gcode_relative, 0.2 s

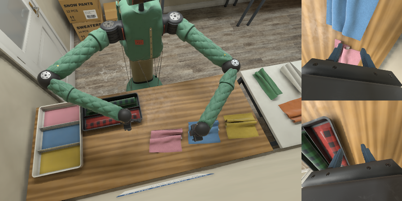R 727 -240 151, 0 0 -100, 100 -5 0, 55. L 890 206 137, -6 0 -100, 100 -6 -6, 56. Base. Camera 1080 -156 1272, -42 9 -90, 21 98 1

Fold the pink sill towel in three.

T1 G91 G1 X29.5 Y28.1 Z-3.0 A0.1 B0.0 C-1.3 S51.5
T2 G91 G1 X7.5 Y-21.4 Z-0.3 A-0.1 B-0.8 C-1.2 S54.0
